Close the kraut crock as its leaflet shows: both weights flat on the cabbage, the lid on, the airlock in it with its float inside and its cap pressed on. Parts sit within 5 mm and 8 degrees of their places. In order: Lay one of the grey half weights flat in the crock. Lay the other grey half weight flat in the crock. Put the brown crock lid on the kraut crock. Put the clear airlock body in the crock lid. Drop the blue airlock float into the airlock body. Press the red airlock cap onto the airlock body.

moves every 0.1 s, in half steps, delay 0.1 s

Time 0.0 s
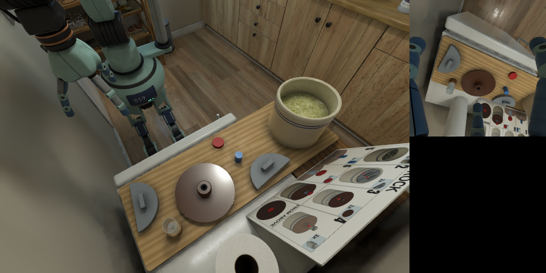C556 R433582340500600500588500547142t500418647i571541647m429541647e412503422

hold
B502503500
B508509500
B515517500
B521524500
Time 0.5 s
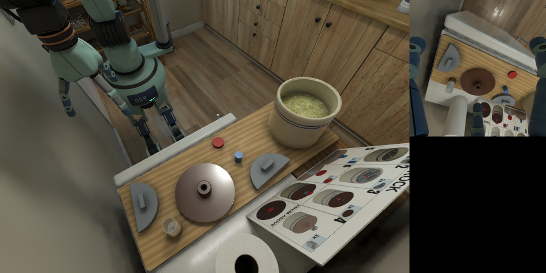C556 R437582339500600500588500547142t500418647i571541647m429541647e417503421

B524528500
B525529501
B523527501
B519522500
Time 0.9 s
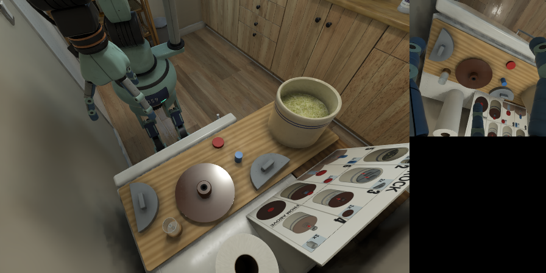C556 R452582335500600500588500547142t500418647i571541647m429541647e429503419

B513514500
hold
B501501500
hold
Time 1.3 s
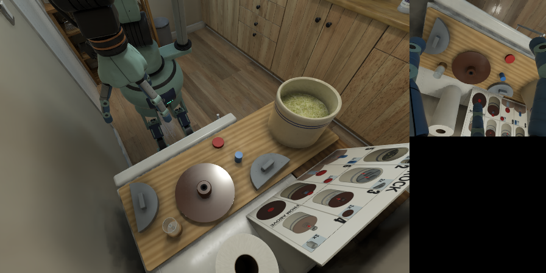C556 R459582334500600500588500547142t500418647i571541647m429541647e438503416

B501501500
B502503500
B503504500
B504505500
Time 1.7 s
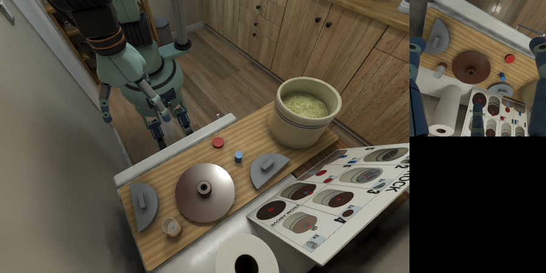C556 R460582334500600500588500547142t500418647i571541647m429541647e438503416

B505505500
B505505500
B505506500
B506507500
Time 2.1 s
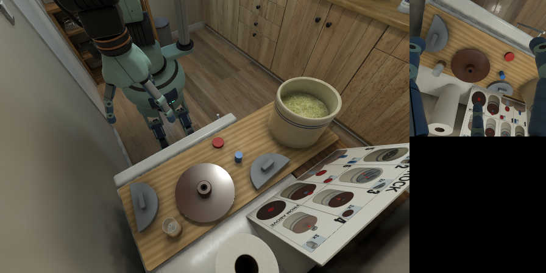C556 R463582333500600500588500547142t500418647i571541647m429541647e441503416

B506507500
B506507500
B506507500
B507508500
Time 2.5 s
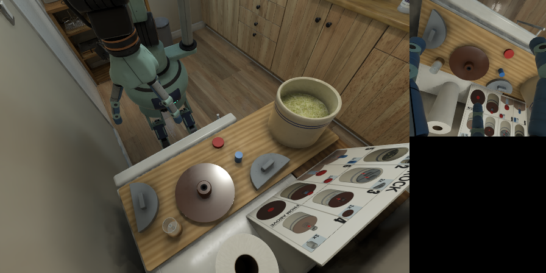C556 R467582332500600500588500547142t500418647i571541647m429541647e446503415

B507508500
B507508500
B507508500
B507508500
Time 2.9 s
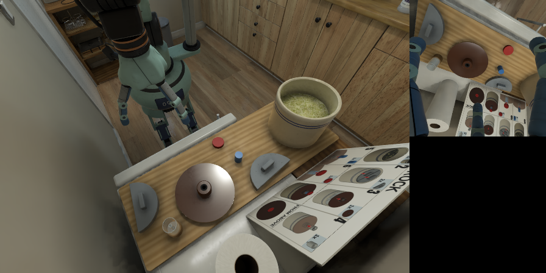C556 R472582331500600500588500547142t500418647i571541647m429541647e451503413

B507508500
B506508500
B506507500
B506506500
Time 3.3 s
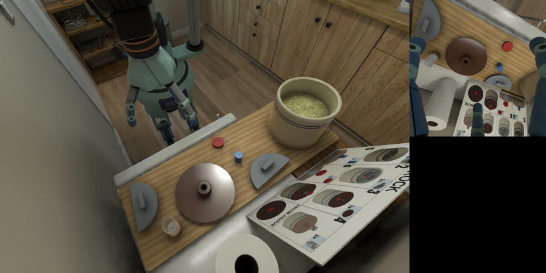C556 R476582330500600500588500547142t500418647i571541647m429541647e455503413

B506506501
B505506501
B504506500
B504505499
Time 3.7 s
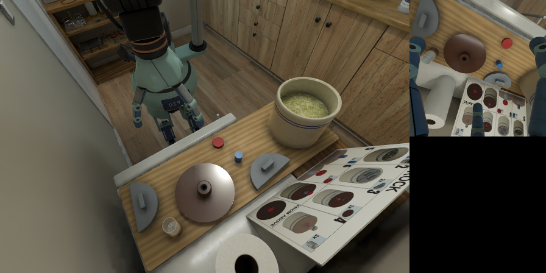C556 R479582329500600500588500547142t500418647i571541647m429541647e458503412

B504504500
B503503500
B502502500
B502502500
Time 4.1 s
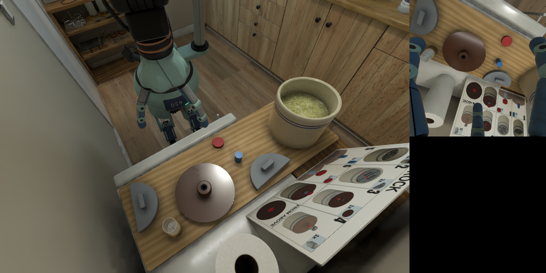C556 R481582329500600500588500547142t500418647i571541647m429541647e460503411

hold
hold
hold
hold
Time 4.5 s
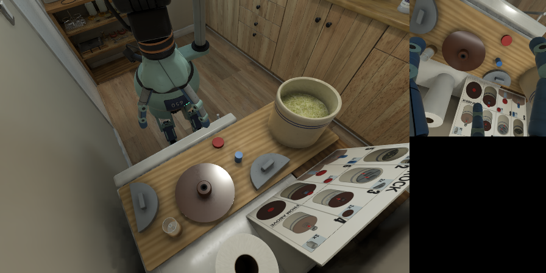C556 R482582329500600500588500547142t500418647i571541647m429541647e461503411

B501501500
B501502500
B502502500
B502502500
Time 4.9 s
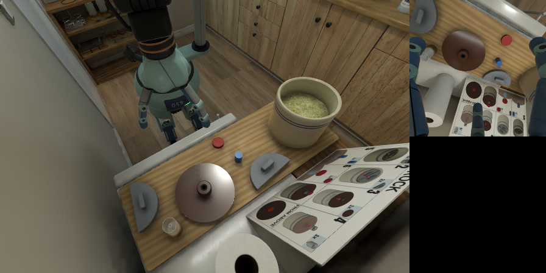C556 R483582328500600500588500547142t500418647i571541647m429541647e461503411

B502502500
B502503500
B502503500
B503503500
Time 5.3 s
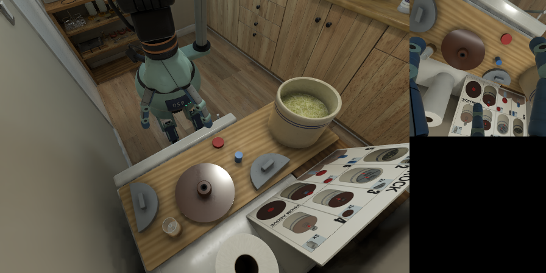C556 R484582328500600500588500547142t500418647i571541647m429541647e462503411

B503503500
B503504500
B503504500
B503504500
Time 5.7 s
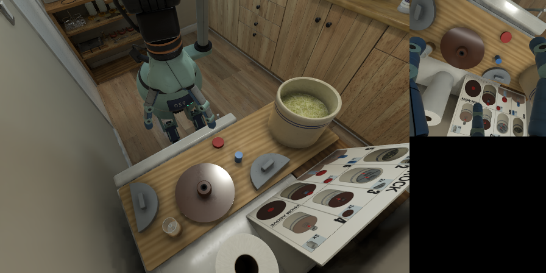C556 R486582328500600500588500547142t500418647i571541647m429541647e465503410

B504504500
B504504500
B499499500
B495493501
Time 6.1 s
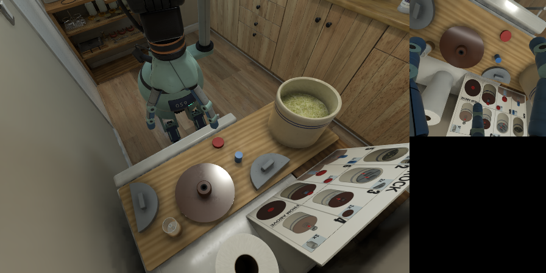C556 R487582328500600500588500547142t500418647i571541647m429541647e466503410

B493491501
hold
hold
hold
